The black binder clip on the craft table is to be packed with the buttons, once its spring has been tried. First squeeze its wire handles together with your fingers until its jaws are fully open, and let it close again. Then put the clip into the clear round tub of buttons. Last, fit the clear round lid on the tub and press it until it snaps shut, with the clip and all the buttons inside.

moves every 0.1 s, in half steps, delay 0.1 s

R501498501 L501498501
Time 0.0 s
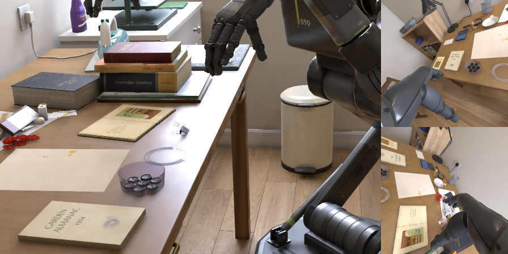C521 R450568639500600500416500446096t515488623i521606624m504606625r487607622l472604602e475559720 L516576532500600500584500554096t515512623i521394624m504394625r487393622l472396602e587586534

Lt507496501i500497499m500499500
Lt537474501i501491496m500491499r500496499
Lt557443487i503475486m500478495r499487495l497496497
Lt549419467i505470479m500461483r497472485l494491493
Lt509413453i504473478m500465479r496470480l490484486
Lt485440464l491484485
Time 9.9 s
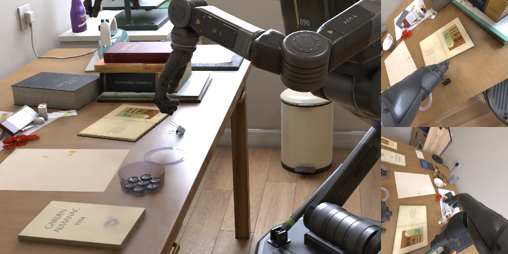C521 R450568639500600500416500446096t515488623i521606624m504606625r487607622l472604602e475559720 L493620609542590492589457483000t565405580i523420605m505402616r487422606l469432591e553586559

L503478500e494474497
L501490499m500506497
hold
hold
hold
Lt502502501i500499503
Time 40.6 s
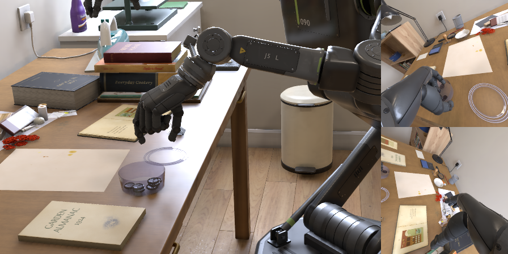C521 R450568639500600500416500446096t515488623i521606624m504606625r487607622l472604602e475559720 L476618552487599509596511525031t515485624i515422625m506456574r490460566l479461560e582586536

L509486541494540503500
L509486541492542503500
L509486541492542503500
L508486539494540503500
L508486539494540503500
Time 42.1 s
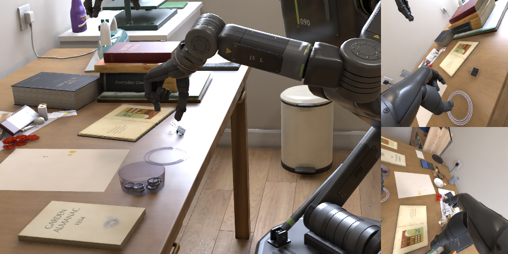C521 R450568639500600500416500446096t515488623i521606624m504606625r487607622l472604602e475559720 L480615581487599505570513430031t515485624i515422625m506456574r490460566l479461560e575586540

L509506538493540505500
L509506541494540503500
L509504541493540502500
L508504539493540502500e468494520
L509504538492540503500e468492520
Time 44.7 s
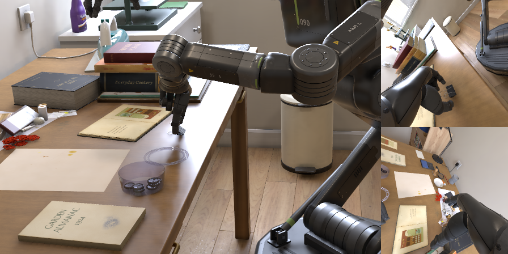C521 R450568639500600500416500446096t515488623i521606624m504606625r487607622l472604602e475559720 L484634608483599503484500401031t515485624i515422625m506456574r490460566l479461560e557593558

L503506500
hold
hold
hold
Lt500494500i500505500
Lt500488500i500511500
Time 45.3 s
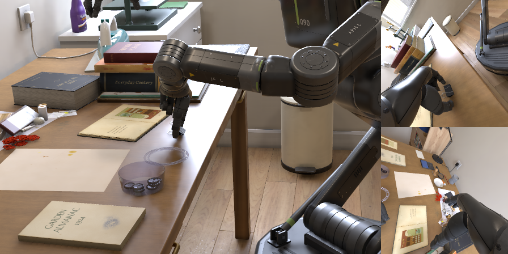C521 R450568639500600500416500446096t515488623i521606624m504606625r487607622l472604602e475559720 L484636608483599503484500401030t515485624i515422625m506456574r490460566l479461560e557594558

Lt500488500i500512500
Lt500489500i500512500
Lt500501500i500504500
Lt501497499i501504499m500500499r500500499l500500499
Lt501492497i501508497m500500497r500500497l500500497
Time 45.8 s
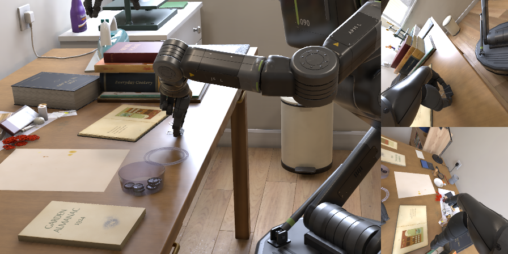C521 R450568639500600500416500446096t515488623i521606624m504606625r487607622l472604602e475559720 L484636608483599503484500401016t514476625i515433626m506456574r490460566l479461560e557594558

Lt501490497l501500497
Lt501488498i501510498m500500497r500500497
Lm500500497r500500497l501499497
Lt500490498m500500497
Lm500500497r500500497l500500498
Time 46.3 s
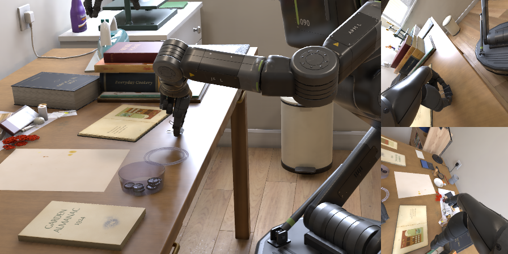C521 R450568639500600500416500446096t515488623i521606624m504606625r487607622l472604602e475559720 L484636608483599503484500401014t515473624i515433626m507456569r490460561l479460555e557594558

Lm500500497r500499497l500500498
hold
Lm500500497r500499497l500499498
hold
hold
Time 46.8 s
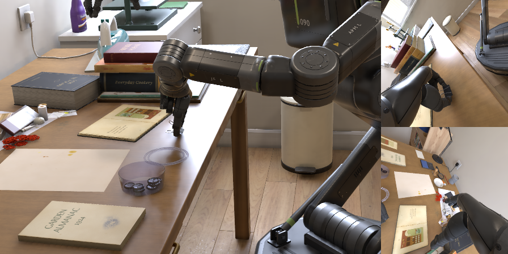C521 R450568639500600500416500446096t515488623i521606624m504606625r487607622l472604602e475559720 L484636608483599503484500401014t515473624i515433626m507456565r490459557l479460552e557594558

L503490500m500499498r500499499l500499499
L503480500e498486496
L501466499
L501458499
L501454499500498500500
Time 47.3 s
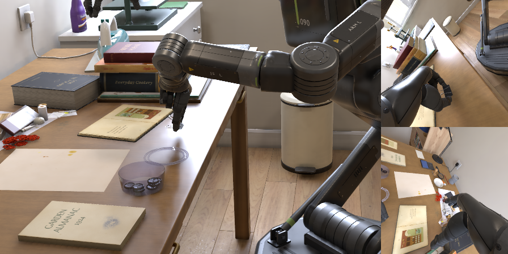C521 R450568639500600500416500446096t515488623i521606624m504606625r487607622l472604602e475559720 L484631608483599502484500401014t515473624i515433626m507455562r490458556l478459551e556590557

L501454496501496499500
L498460485503488497500
L496470475503478494500
L492480464504468493500
L491486459502464491500
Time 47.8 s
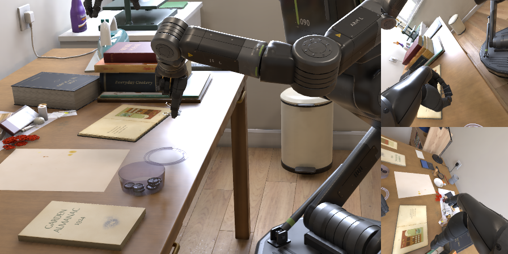C521 R450568639500600500416500446096t515488623i521606624m504606625r487607622l472604602e475559720 L483623603486599502497502400014t515473624i515433626m507455562r490458556l478459551e557587554

L488488457502462491500
L488488457504462490500e513488482
L488488457505462491500
L489490455504460490500
L489490458502462491500
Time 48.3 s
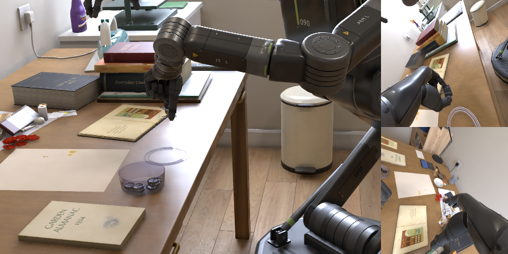C521 R450568639500600500416500446096t515488623i521606624m504606625r487607622l472604602e475559720 L480620594493600502527504404014t515473624i515433626m507455562r490458556l478459551e560585551

L489488455502462491500
L489488455502462491500
L489488455504460490500
L489490455504460490500
L489490455504462493500
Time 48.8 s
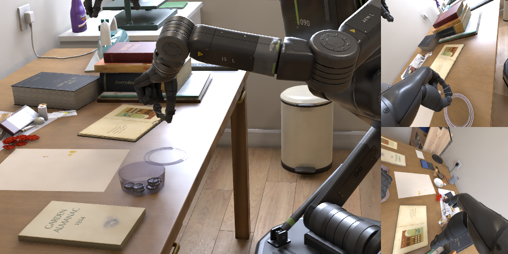C521 R450568639500600500416500446096t515488623i521606624m504606625r487607622l472604602e475559720 L477618583501600504558502418014t515473624i515433626m507455562r490458556l478459551e563583547

L489490458504462493500
L491492457504462493500e508486491
L489494455508462494500e509488490
L491498454508462497500
L492502455510462498500
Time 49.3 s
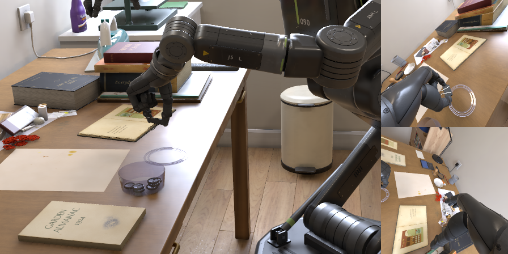C521 R450568639500600500416500446096t515488623i521606624m504606625r487607622l472604602e475559720 L474617572506599510581501442014t515473624i515433626m507455562r490458556l478459551e565580545

L492502455510462498500
L491502457510462498500
L491502457510462498500
L492502455510462498500
L492502455511460499500
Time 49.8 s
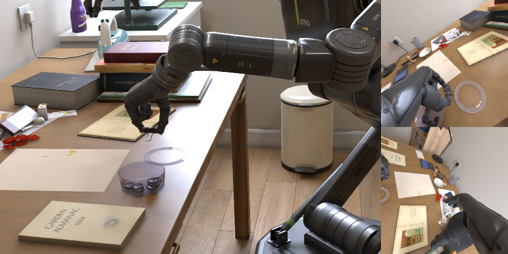C521 R450568639500600500416500446096t515488623i521606624m504606625r487607622l472604602e475559720 L471618561503598520596503471014t515473624i515433626m507455562r490458556l478459551e569581542

L492502455510460501500
L492504455510462498500
L491502457510462498500
L491502457510462498500
L492502458508462500500e504494496
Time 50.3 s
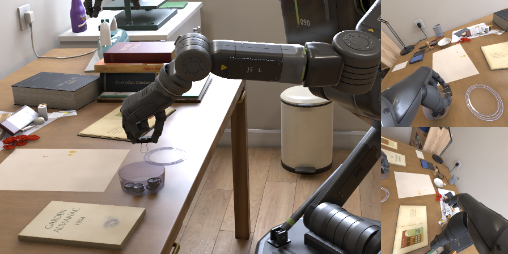C521 R450568639500600500416500446096t515488623i521606624m504606625r487607622l472604602e475559720 L468619549495595530600502508014t515473624i515433626m507455562r490458556l478459551e572582540

L492504458510462498500e503492497
L494508465508468500500
L496516475506476500500
L498526487503488500500
L500530497
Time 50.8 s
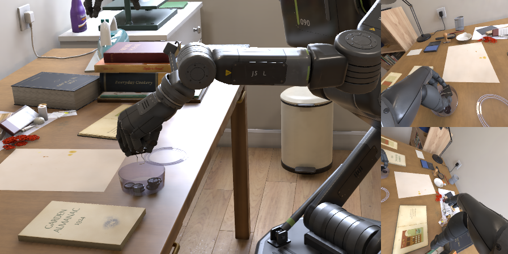C521 R450568639500600500416500446096t515488623i521606624m504606625r487607622l472604602e475559720 L466622542489593534595500531014t515473624i515433626m507455562r490458556l478459551e573582540

L501534501
L501530501
L501528501
L503522500
L503518500500498500500
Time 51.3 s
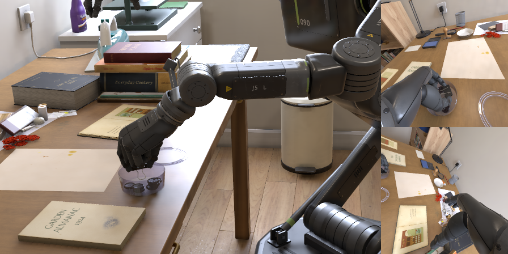C521 R450568639500600500416500446096t515488623i521606624m504606625r487607622l472604602e475559720 L466630542489593534595500532014t515473624i515433626m507455562r490458556l478459551e573586541

L503514500
L503514500
L503512500
L501508501
hold
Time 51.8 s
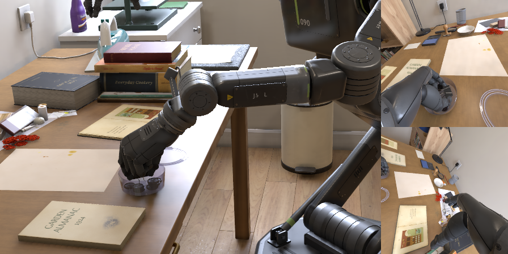C521 R450568639500600500416500446096t515488623i521606624m504606625r487607622l472604602e475559720 L466634541488593534595500532014t515473624i515433626m507455562r490458556l478459551e573588542

hold
hold
L503500500
L503502500
L503502500
hold
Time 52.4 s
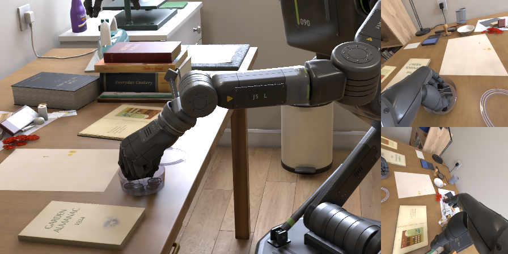C521 R450568639500600500416500446096t515488623i521606624m504606625r487607622l472604602e475559720 L466635541488593534595500532014t515473624i515433626m507455562r490458556l478459551e573588542

hold
Lt500493499i501508498r500499500
Lt500498500i500503500
Lt500501500i500499500r500501500
Lt500501500i500498500r500501500
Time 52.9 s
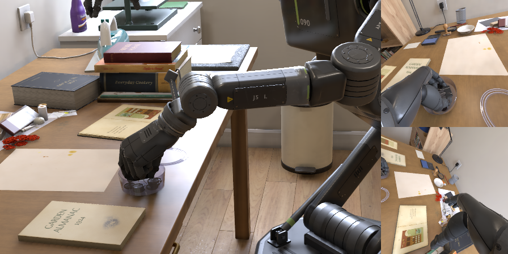C521 R450568639500600500416500446096t515488623i521606624m504606625r487607622l472604602e475559720 L466635541488593534595500532015t514474625i515433626m507455562r490457556l478459551e573588542

Lt500501500i500498500
Lt500502500i500498500
Lt500503500i500498500
Lt500503500
hold
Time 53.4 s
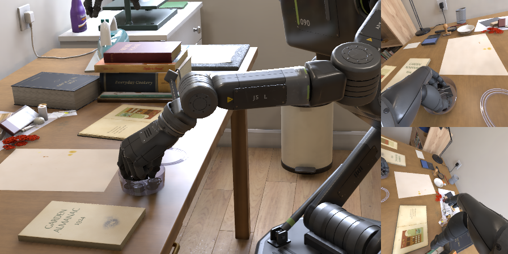C521 R450568639500600500416500446096t515488623i521606624m504606625r487607622l472604602e475559720 L466635541488593534595500532019t514477624i515430626m507455562r490458556l478459551e573588542

Li500499500
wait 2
Lt501502500
Li501498500
hold
Li500498500
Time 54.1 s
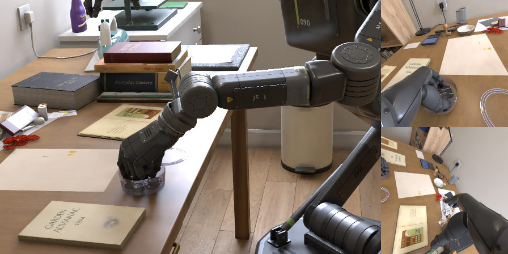C521 R450568639500600500416500446096t515488623i521606624m504606625r487607622l472604602e475559720 L466635541488593534595500532020t515478624i515430626m507455562r490458556l478459551e573588542

hold
hold
L501492501t500502500i500497500
L501484501t499502499
L503476500i499498500
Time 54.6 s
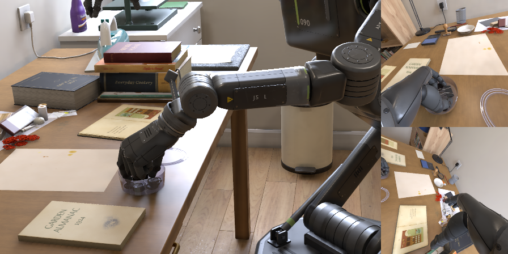C521 R450568639500600500416500446096t515488623i521606624m504606625r487607622l472604602e475559720 L466635541488593534595500532021t515478624i515429625m507455562r490458556l478459551e573588542

L503472500t499500500
L503470500t500498501i500501500m500501504r500501502l500501502
L501470501m500502507r500501506l501502505
L503470500m500502508l500501504
L503470500i500501500m500500506
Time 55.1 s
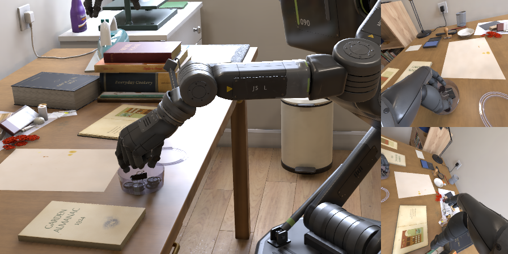C521 R450568639500600500416500446096t515488623i521606624m504606625r487607622l472604602e475559720 L466629541488593534595500532021t514478624i515428626m507456566r491459559l478460553e573586541

L503478500m499499505r500500502l500500502
Lr500500502
hold
Lm500500501r499500502l500500502
hold
L503496503t500506500i500495500r500500502
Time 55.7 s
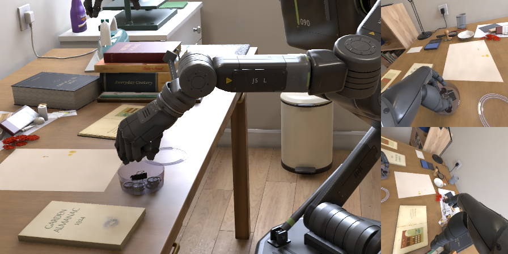C521 R450568639500600500416500446096t515488623i521606624m504606625r487607622l472604602e475559720 L466625541488593534595500532020t515477625i515428626m506457574r490459565l478460558e573584540

L505490507t500511500i500490500l501500501
L508484515t501516500i500485500e505488494
L510476522t501517500i500483500
L513472528t500518500i500483500l500501501
L513470530t500518499i500484499
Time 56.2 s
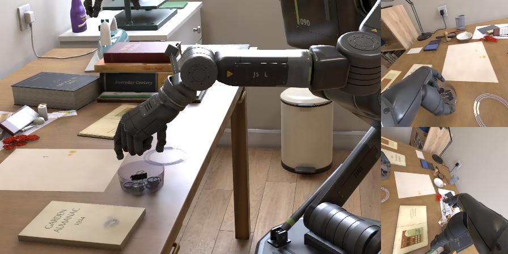C521 R450568639500600500416500446096t515488623i521606624m504606625r487607622l472604602e475559720 L467621545488593534595500532053t515499625i515406626m506457574r490459566l479461559e575582539

L516474533504498501500t500513498i500488498
L518482540510494504500
L522492544515488508500
L524498548519484509500
L525500550520482510500
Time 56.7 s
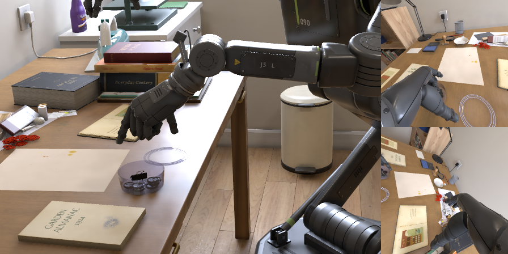C521 R450568639500600500416500446096t515488623i521606624m504606625r487607622l472604602e475559720 L471618554483590539593501538071t515512623i515394624m506457574r490459566l479461560e579583537

L524500551522482509500
L525502550520482510500
L524502548519484509500
L522510541516486506500e521520498
L516518533510492504500e513516501
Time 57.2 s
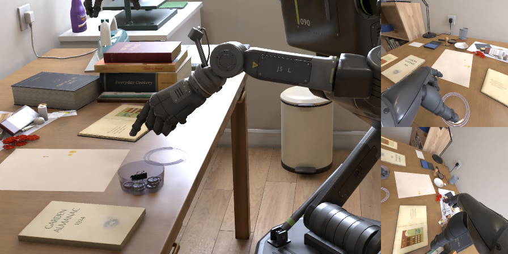C521 R450568639500600500416500446096t515488623i521606624m504606625r487607622l472604602e475559720 L476619568468580551585500553072t515512623i515394624m506457574r490459566l479461560e589590535

L511528524506496503500
L508530518
L506526514
L506518511
L505510507
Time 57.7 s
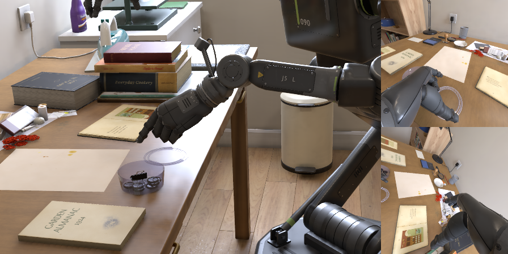C521 R450568639500600500416500446096t515488623i521606624m504606625r487607622l472604602e475559720 L478625572466579552584500554072t515512623i515394624m506457574r490459566l479461560e590593535

L503504503
L501500501
hold
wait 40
L503510500
L503524500
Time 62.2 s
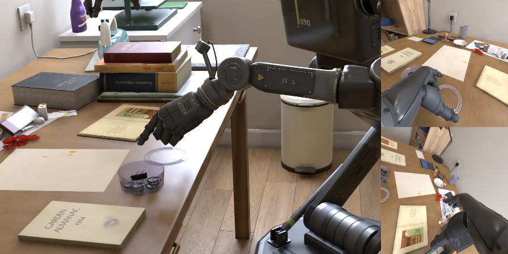C521 R450568639500600500416500446096t515488623i521606624m504606625r487607622l472604602e475559720 L478626572467579552584500554072t515512623i515394624m506457574r490459566l479461560e590594536

L503538503
L503540503
L503534500
L503522500
L501514501
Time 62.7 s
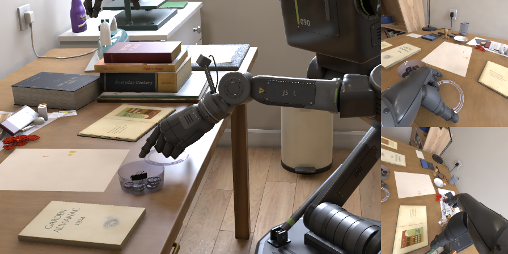C521 R450568639500600500416500446096t515488623i521606624m504606625r487607622l472604602e475559720 L478635572467579552584500554072t515512623i515394624m506457574r490459566l479461560e591598537

L501508501
hold
hold
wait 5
Lt500491502i500509502
Lt500486502i500515502
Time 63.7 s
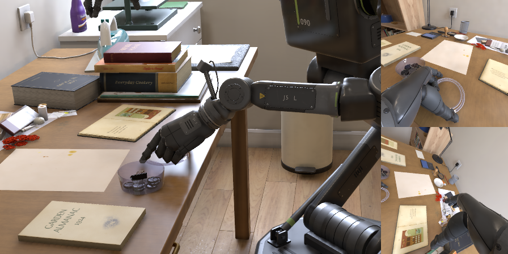C521 R450568639500600500416500446096t515488623i521606624m504606625r487607622l472604602e475559720 L478637572467579552584500554071t515512623i515394624m506457574r490459566l479461560e591599538

Lt500494502i500507502
L501500501t500493501i500507501m500500499r500500499l500499498
Lt499491501i500508501m500500497r500500497l501500497
Lt499489500i500510500l501500497
Lt499491500i500508500m500500497r500500497l501499497
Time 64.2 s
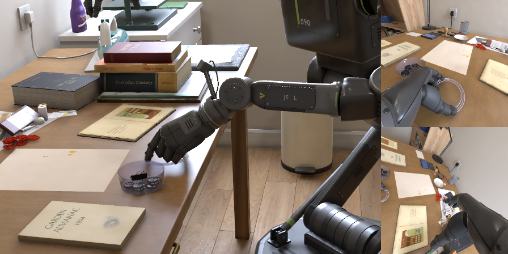C521 R450568639500600500416500446096t515488623i521606624m504606625r487607622l472604602e475559720 L478637573466579552584500554052t516499625i515408626m506456571r490460563l479461557e591599538

Li500508501m500500497r500500497l501500497
Lt499491501m500500497l500500498
Lm500500497r500500497l500500498
Lm500500497l500500498
Lm500500497r500500497l500499498
hold
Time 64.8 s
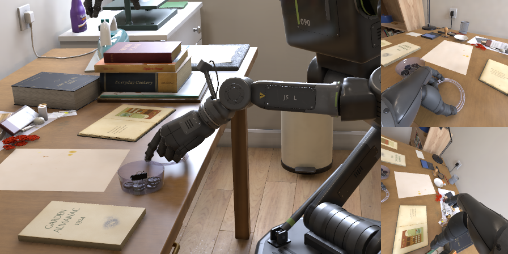C521 R450568639500600500416500446096t515488623i521606624m504606625r487607622l472604602e475559720 L478637573466579552584500554052t516499625i515408626m506456567r491460560l479460553e591599538

Lm500500497r499499498l500499499
L503500500
hold
Lm500499499r500499499l500499499
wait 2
L501494501r500499499
L500488500
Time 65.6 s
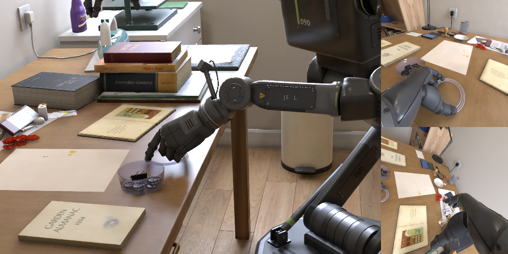C521 R450568639500600500416500446096t515488623i521606624m504606625r487607622l472604602e475559720 L478637573467579552584500554052t516499625i515408626m506455563r490458556l478458551e591599538

L500476500
L500468500
L501464496
L499464489499500499500
L493464469
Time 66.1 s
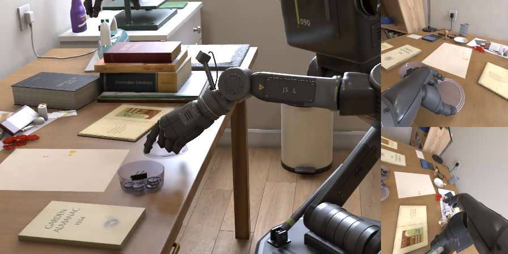C521 R450568639500600500416500446096t515488623i521606624m504606625r487607622l472604602e475559720 L478631572467579552584500554052t516499625i515408626m506455563r490457556l478458551e591597537

L485464448
L481466434
L479470427
L482478430
L482488433
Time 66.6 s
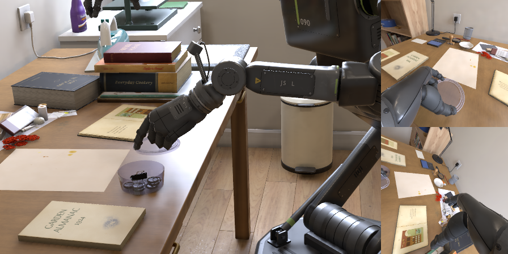C521 R450568639500600500416500446096t515488623i521606624m504606625r487607622l472604602e475559720 L474623558467579552584500554052t516499625i515408626m506455563r490457556l478458551e589591535

L483496441
L483502441
L484506446
L486508447e481494507
L489504458
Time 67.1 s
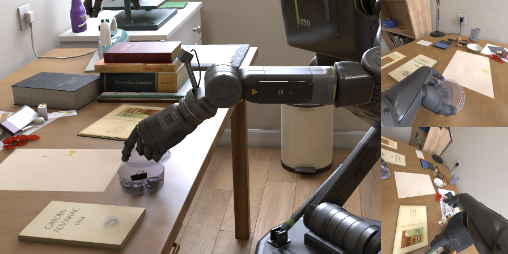C521 R450568639500600500416500446096t515488623i521606624m504606625r487607622l472604602e475559720 L469624543467579552584499554052t516499625i515408626m506455563r490457556l478458551e585590536

L491502471
L498500487
hold
hold
hold
L500502500
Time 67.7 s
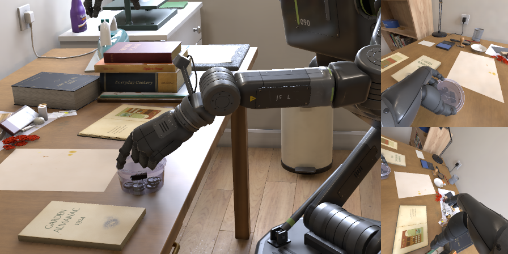C521 R450568639500600500416500446096t515488623i521606624m504606625r487607622l472604602e475559720 L468625538467579552584500554052t516499625i515408626m506455563r490457556l478458551e583589537

L499508499
L499510499
L500508500
L500504500
L501504501
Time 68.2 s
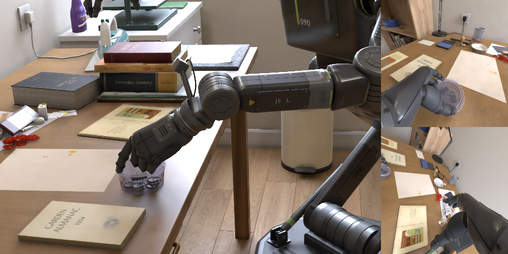C521 R450568639500600500416500446096t515488623i521606624m504606625r487607622l472604602e475559720 L467627537467579552584500554052t516499625i515408626m506455563r490457556l478458551e582590538

L501504501
L503504500
hold
hold
L501498501
L501494501t499495500i500505500m500500503r500501502l500501501
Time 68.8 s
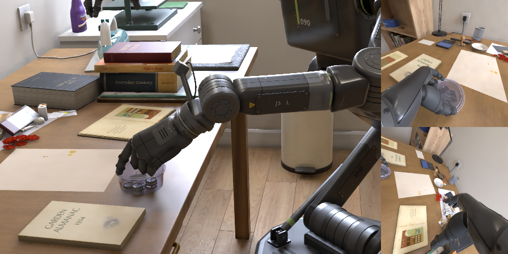C521 R450568639500600500416500446096t515488623i521606624m504606625r487607622l472604602e475559720 L467628537467579552584500554052t516499625i515408626m506455563r490457556l478458551e582591538

L501492501t499501500i500498500m500501506r500502506l501501503
L503488500t500505499i500494499m500499508l501502507
L503484500t500506499i500493499m500501508l500501504
L503482500i500496499m500500506r500500502
L501486501m500501503r500500502l500500502
